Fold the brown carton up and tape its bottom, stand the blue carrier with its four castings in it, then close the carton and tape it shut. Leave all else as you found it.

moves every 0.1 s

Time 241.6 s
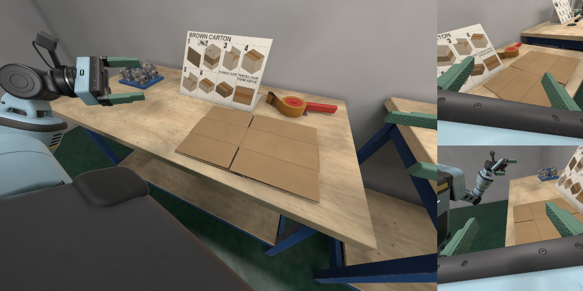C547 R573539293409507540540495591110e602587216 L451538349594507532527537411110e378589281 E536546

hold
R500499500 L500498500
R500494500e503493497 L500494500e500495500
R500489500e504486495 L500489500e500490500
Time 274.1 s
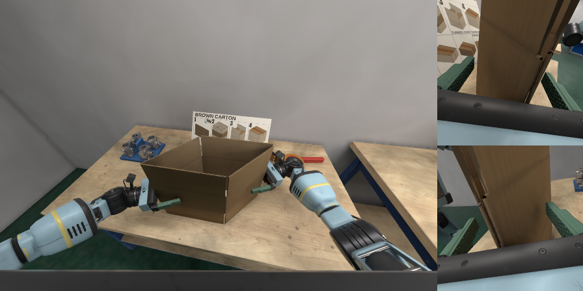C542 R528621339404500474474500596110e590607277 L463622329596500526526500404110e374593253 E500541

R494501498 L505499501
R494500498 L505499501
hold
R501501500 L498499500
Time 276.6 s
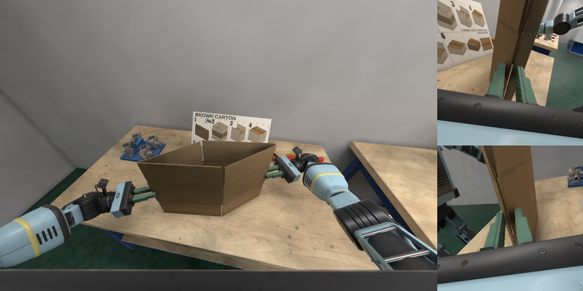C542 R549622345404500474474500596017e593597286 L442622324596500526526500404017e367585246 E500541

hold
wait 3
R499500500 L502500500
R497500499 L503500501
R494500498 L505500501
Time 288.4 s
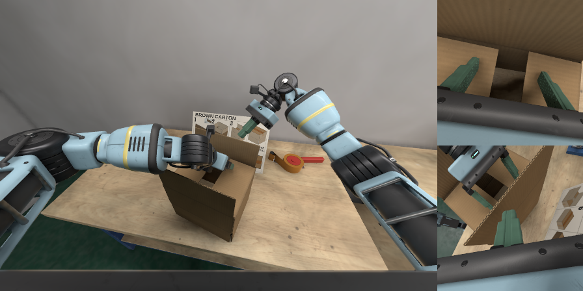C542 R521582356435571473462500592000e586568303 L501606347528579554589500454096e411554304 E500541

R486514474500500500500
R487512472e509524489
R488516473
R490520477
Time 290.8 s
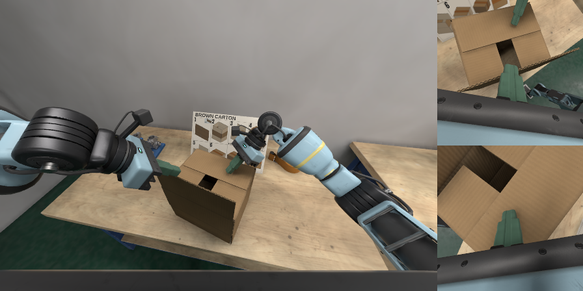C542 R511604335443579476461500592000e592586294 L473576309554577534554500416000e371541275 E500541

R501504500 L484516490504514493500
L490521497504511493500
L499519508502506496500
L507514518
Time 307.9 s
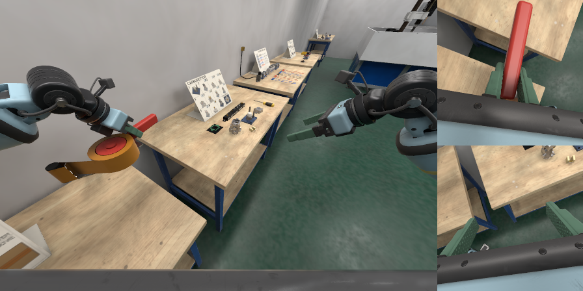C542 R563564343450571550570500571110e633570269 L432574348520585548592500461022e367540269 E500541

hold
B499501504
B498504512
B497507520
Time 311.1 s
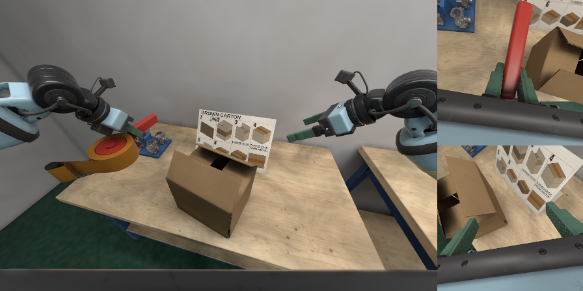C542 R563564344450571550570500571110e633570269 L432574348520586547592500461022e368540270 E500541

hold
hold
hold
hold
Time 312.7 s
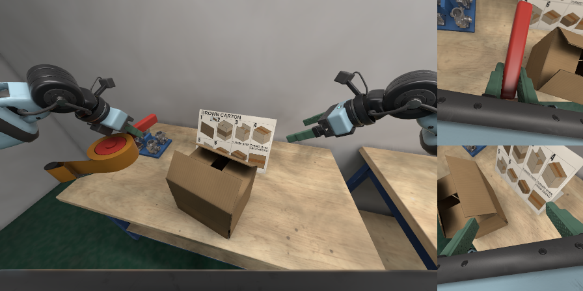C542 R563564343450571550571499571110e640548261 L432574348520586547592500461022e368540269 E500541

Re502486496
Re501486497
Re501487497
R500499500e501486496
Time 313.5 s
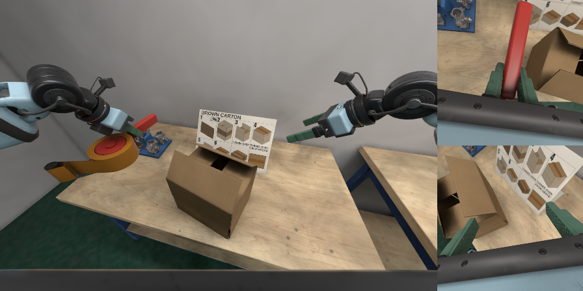C542 R563564343451571550571499571110e641536258 L432574348520586547592500461022e368540269 E500541

R500500499499499500500e499486497
R500500500e498485498
Re498486498
Re498485497
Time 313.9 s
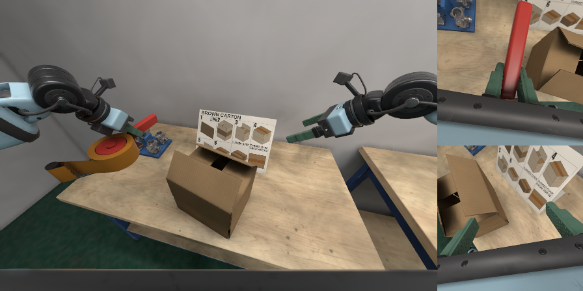C542 R563564344450571549570500571110e640530257 L432574348520586547592500461022e368540269 E500541

Re497483497
hold
hold
hold
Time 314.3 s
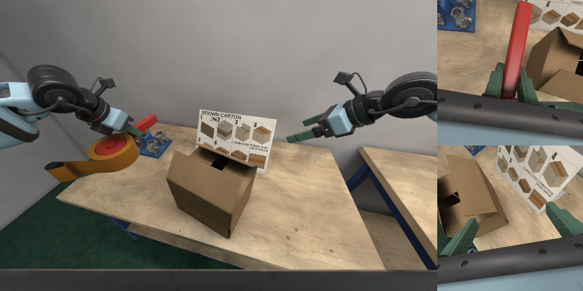C542 R563564344450571549570499571110e639526256 L432574348520586547592500461022e368540269 E500541

hold
R478503498500496500500e492491512 L500497494499505500500
R455506496500492500500e483484525 L499496488499510499500
R445508495499489499500e477482532 L498495485499511498500
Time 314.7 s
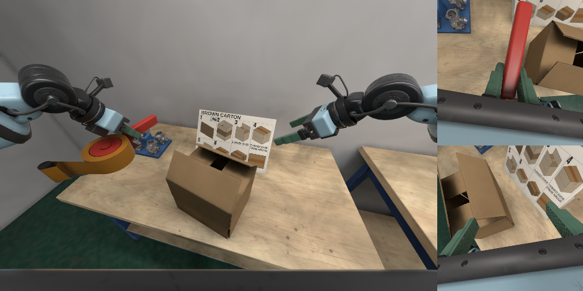C542 R550566343447572545564499577110e635522262 L432573345525586545588499452022e366540267 E500541

R446508495499489499500e474484533 L498495485498511498500
R448507496500489499500e473487532 L500493485499512498500
R448509496499488499500e470492534 L502493484499513499500
R447507496499487499500e467495534 L502492484499514499500
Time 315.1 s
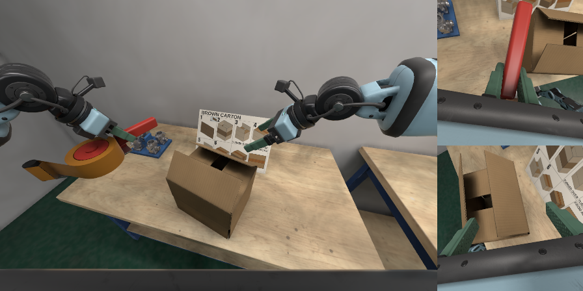C542 R526569341441573534549499587110e623517277 L432570338535585539577497437022e363541262 E500541

R448509496499486499500e466499533 L501492484498515498500
R449510496500485500500 L502491483498516498500
R451511496500484499500 L504489481499517498500
R458510496500483499500 L505487481499517497500
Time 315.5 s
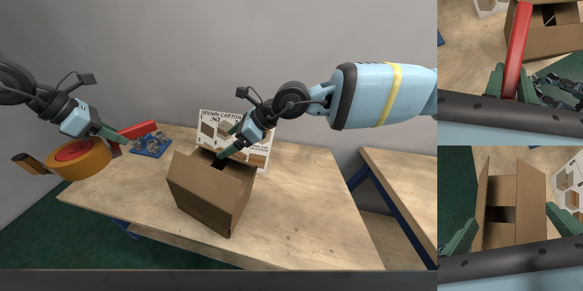C542 R504574340437575519527499596110e607518291 L434566330547584528559494419022e362541258 E500541

R466511496499483499500 L506487482498516496500
R476512497499484499500 L508485482499516495500
R486512497500486499500 L509484481499516494500
R494513497 L511482480499516493500
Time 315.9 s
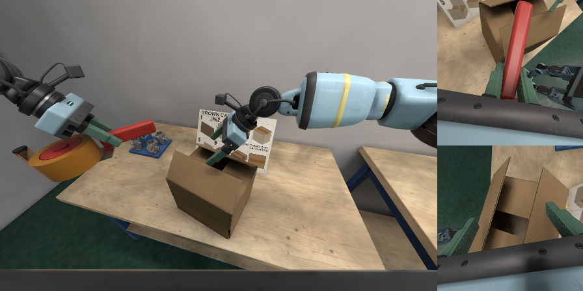C542 R495579338436576504506500600110e598527299 L437560322560579514537489408022e361541257 E500541

R498513497500501500500 L512480480498516493500
R499513497500504500500 L514478481498516493500
R500513498500504500500 L516478483499516492500
R500516499500500500500 L519476485499515490500
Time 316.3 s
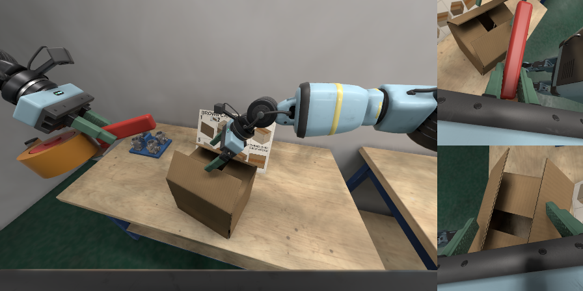C542 R494585337436576506510500600110e597528300 L444551314571570497511485402022e362541259 E500541

R500519500500496500500e498511503 L521473485499514488500e504496508
R500517501500493500500 L523472485499512487500
R501514500500490500500 L525471484500511487500
R501513500500486499500 L525472485500511487500
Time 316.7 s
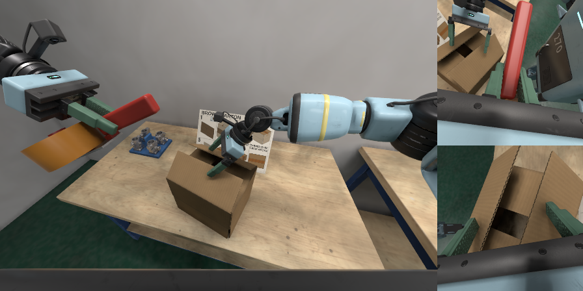C542 R494592338436577498497500600110e596535302 L455539308582554483490485402022e364540264 E500541

R500511500500482499500 L525472486500511487500
R500510500501481499500 L527472488500507486500
R500511500501481498500 L530471490500504485500
R500512500501481498500 L533470491500503485500e508500514
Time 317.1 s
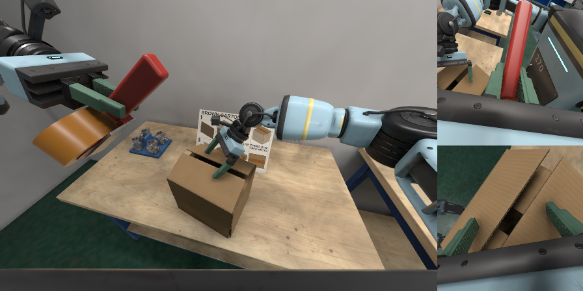C542 R494596338440578481470500595110e591543305 L467526303590535475477489403022e367541269 E500541

R500514500501482498500 L534471493500502484500e510499515
R499517500502483497500 L536472495501500483500e510502515
R499518500502484497500 L537473496502497483500e511503516
R499518500501489497500 L538477498502495483500e512504517
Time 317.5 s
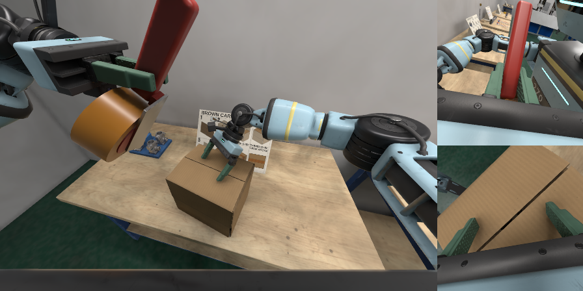C542 R494602338449580469448500585110e583548307 L483514301597511477477498403022e372542276 E500541

R500515500501494497500 L539478500502493484500
R500511500502497498500 L539482501502491484500
R500511499501498499500 L538488503502490485500
R500511499 L535494505502488487500
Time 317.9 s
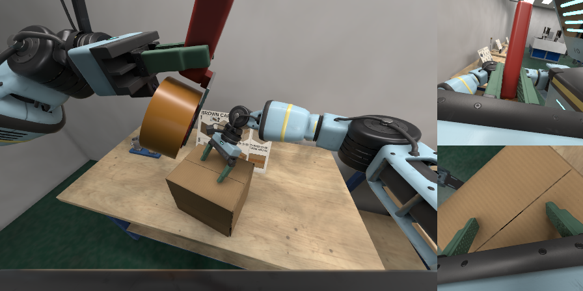C542 R494604338451581469446499584110e581549308 L501508302599488490490505401022e378544285 E500541

L533498507502486488500
L531500507503485489500
L531501507503485489500
L529503507502485490500
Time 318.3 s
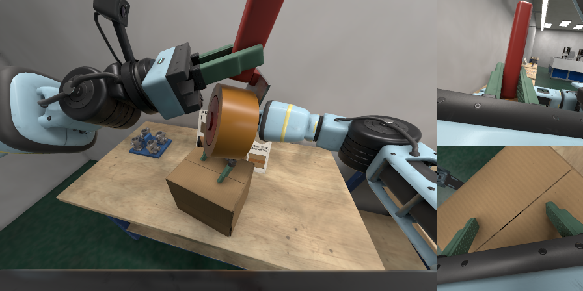C542 R494604338450581469446499584110e581549308 L515508304595471510513509401022e387541292 E500541

L527506508502484491500e528484518
L525511509502483493500e532490519
L524517509502482494500e537497521
L523522510502482494500e542506522
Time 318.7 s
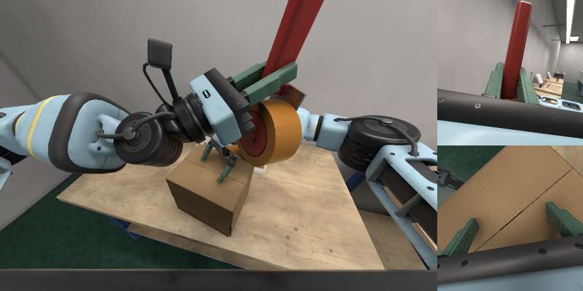C542 R494604338450581469446499584110e581549308 L526514308586460532539510408022e401538300 E500541

L522526510501482493500e546517521
L519527509500482494500e548524518
L517528509500482494500e548528514
L516533510500482495500e547532509
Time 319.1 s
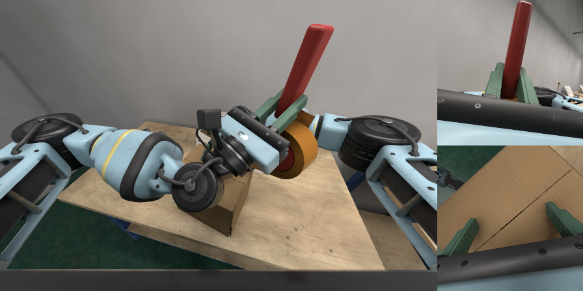C542 R494604338450581469446499584110e581549308 L535527312571453553563507422022e421548308 E500541

L515535508500482496500e546534504
L513540508499482496500e545538499
L512545509499482496500e543541495
L511547509499482496500e541540490
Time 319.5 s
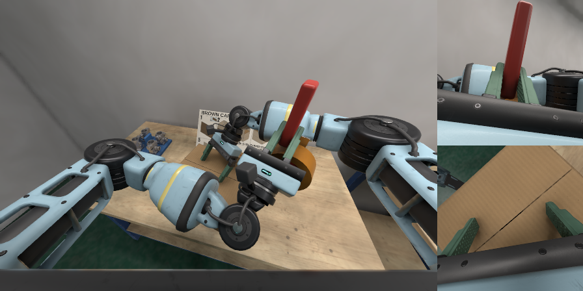C542 R494604338450581469446499584110e581549308 L540546315551450570582503443022e440564308 E500541

L510545507499484496500e536537487
L506528504499490497500e522522491
hold
hold
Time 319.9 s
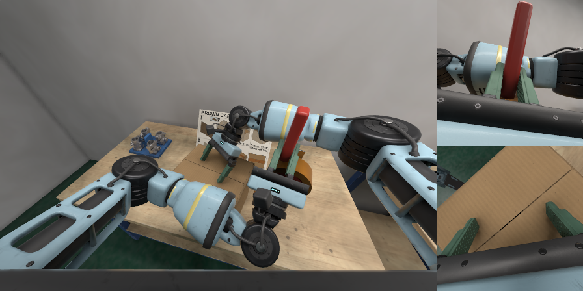C542 R494604338450581469446499584110e581549308 L543556316540449576588500453022e451575304 E500541

hold
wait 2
L500500502
L500499503
hold
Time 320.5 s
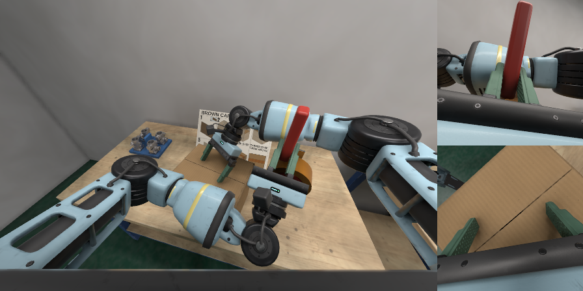C542 R494604338450581469446499584110e581549308 L543556317540449576588500453022e451574304 E500541

L499499502501500499500
hold
L500500502500500500500
R500510499 L497509503
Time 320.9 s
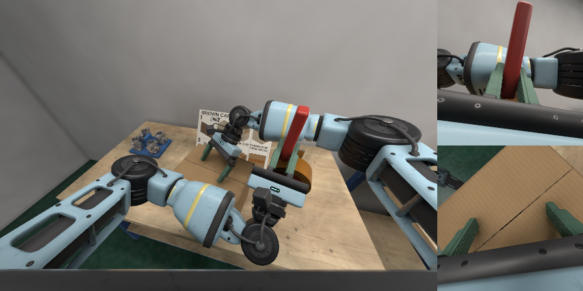C542 R494604338450581469446499584110e581549308 L543556317540449576588500453022e450574304 E500541

R500508499 L492526505
L488533507
L487524508
L489512508
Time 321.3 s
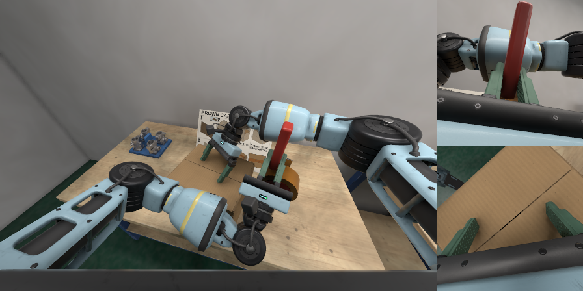C542 R494604338451581469446499584110e581549308 L538566319540448576588500453022e446580303 E500541

L489505507
L490501506e490495502
L490499507
L492500506
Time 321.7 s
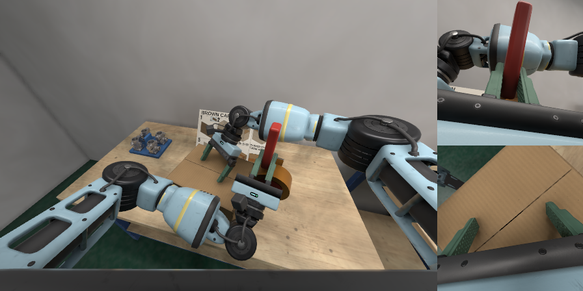C542 R494604338451581469446499584110e581549308 L534568321539449576588498453022e442579303 E500541

L495500504
L497500503
hold
hold
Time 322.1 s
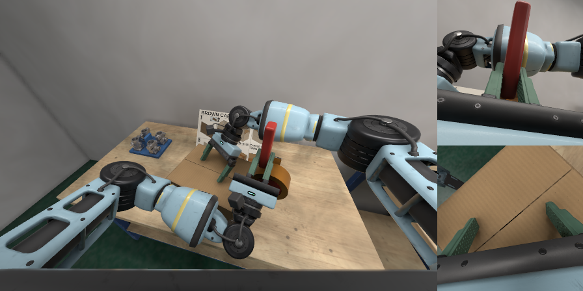C542 R494604338451581469446499584110e581549308 L533568322539449576588497453022e441579303 E500541

L499494503
L499487503
L498483502
L498483502
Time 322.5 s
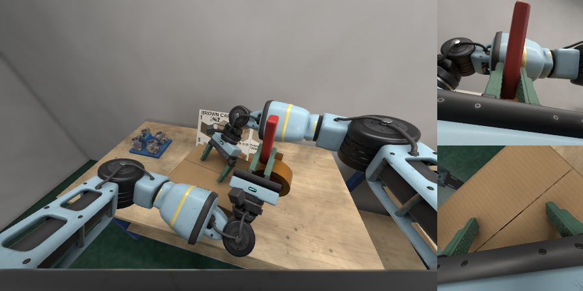C542 R494604338451581469446499584110e581549308 L533563322539449577588497453022e440578304 E500541

L499481502
L499480502e498484506
L498478502
L498478503
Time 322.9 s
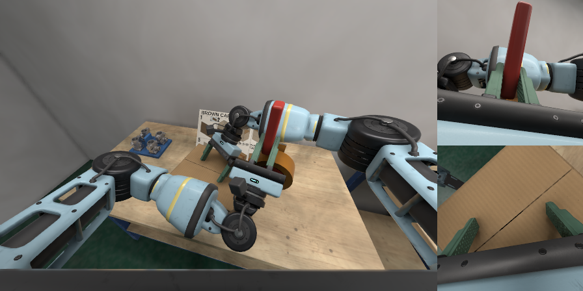C542 R494604338451581469446499584110e581549308 L533554322540449576588499453022e440573306 E500541

L495482504501500500500
L492488505500500498500
L488497507499500498500
L486503509499500497500
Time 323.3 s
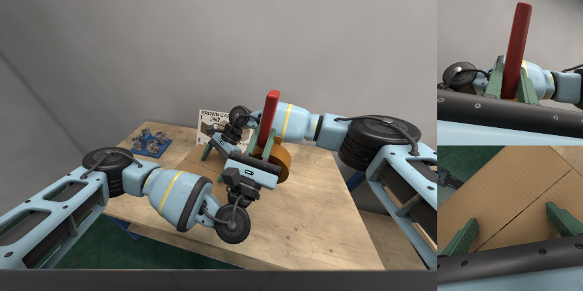C542 R494604338451581469446499584110e581549308 L529551324539449576588498453022e436570307 E500541

L486506509
L489507507
L494505504
L498501502
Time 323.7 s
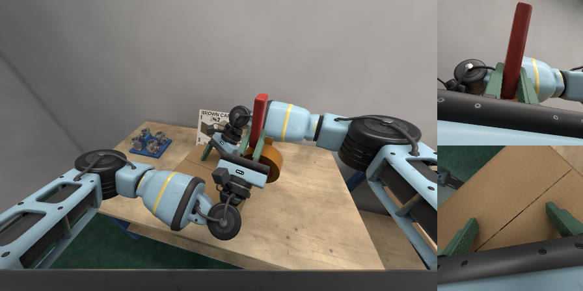C542 R494604338451581469445499584110e581549308 L525553326539448576588497453022e432571306 E500541

hold
hold
L500502501
L500503501e501498501
L500502501
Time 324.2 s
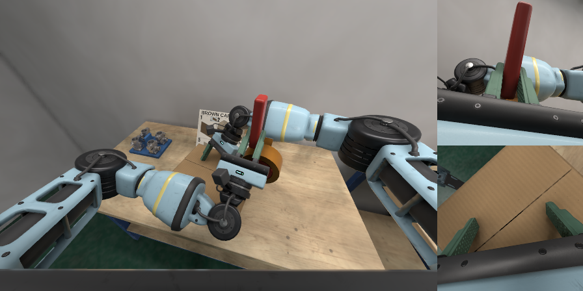C542 R494604338451581469445499584110e581549308 L525554326539448576588497453022e432571306 E500541

hold
hold
R501498500499499499460 L499502502
R504489504500498499460 L498502502
R513489515500496499461 L498502502499500499500
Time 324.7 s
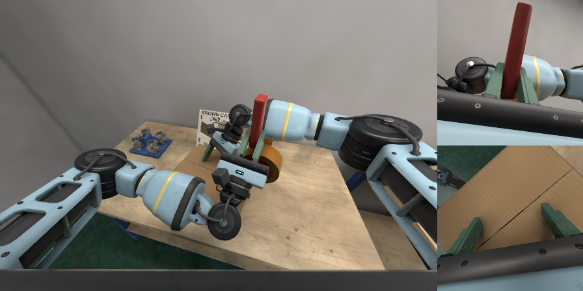C542 R495602338451582468445499583089e581548307 L525554326539448576588497453022e432571306 E500541

R524495526500494499500 L498502501
R530501530500493499500 L497502502499500499500
R528502529501494499500 L497502502499500498500
R517505518501496499500 L497502502499500498500
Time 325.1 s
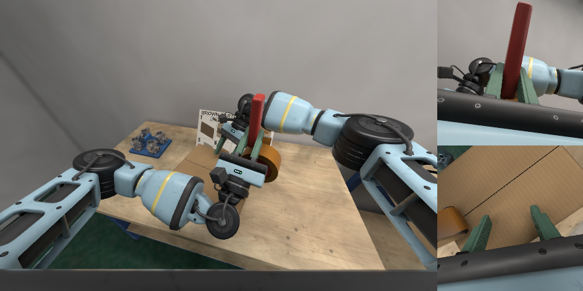C542 R507601350455582465437499578064e577549308 L524554327538448577588495453022e431571306 E500541

R506509506 L496502502499500498500
R501511501 L492502504498500497500
R500511501 L486502508497500495500
R499507500 L474503514495500492500
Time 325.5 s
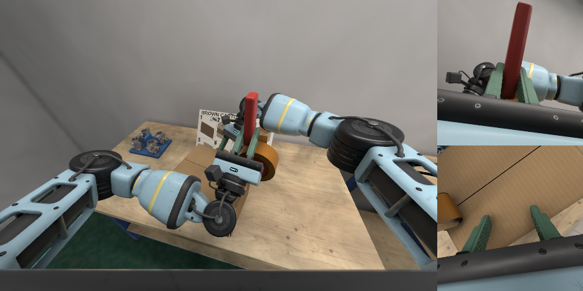C542 R508604352456582464436499577064e576551309 L521553329536448578588490453022e428572305 E500541

L463504520494500490500e469503494
L455505525493500488500e462501492
L451507528493499488500e459502488
L449509529493499488500e458501485
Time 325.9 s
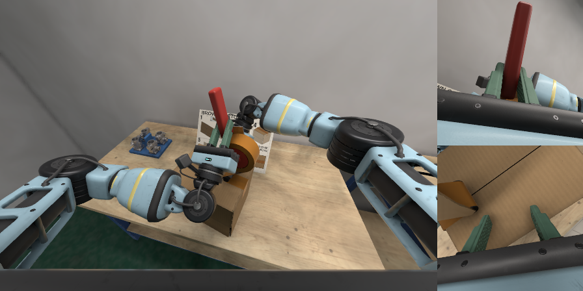C542 R508604352456582465436499577064e576551309 L503554338526450583584470455022e413572302 E500541

L449511528494500489500e458499483
L449512528494500491500e459498481
L449513528494500492500e461497480
L449514528494500492500e463496479
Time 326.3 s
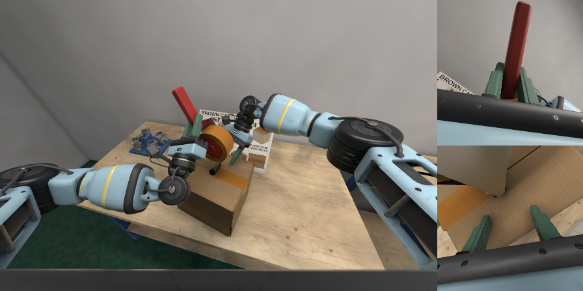C542 R508604352456582465436499577064e576551309 L481557350518454587576450458022e396571294 E500541

L450514528495499492500e467495478
L450515528495499493500e470494478
L449515528495500493500e472494478
L450517527495500492500e475495479
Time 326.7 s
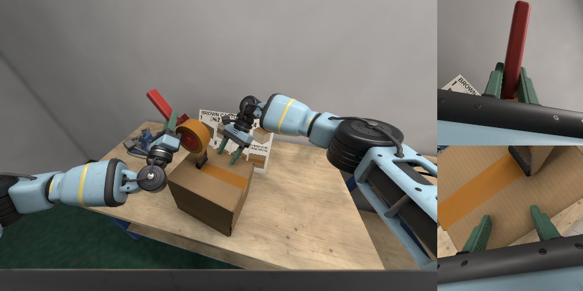C542 R508604352456582464436499577064e576551309 L460562361511460591567435464022e383569285 E500541

L451517527495500492500e479496481
L454515526496500493500e483495483
L457513523496499495500
L459512522497499496500
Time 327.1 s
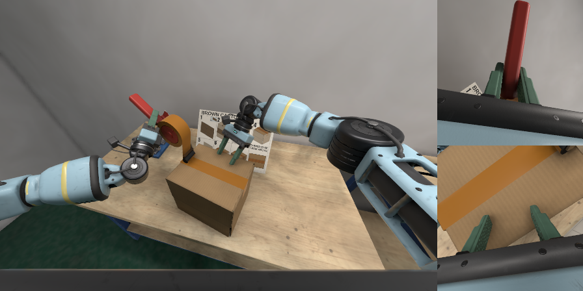C542 R508604352456582465436499577064e576551309 L440567372505466594556423469022e376567278 E500541

L463514520497500495500
L474515515497500496500
L485512509498500495500
L498511502
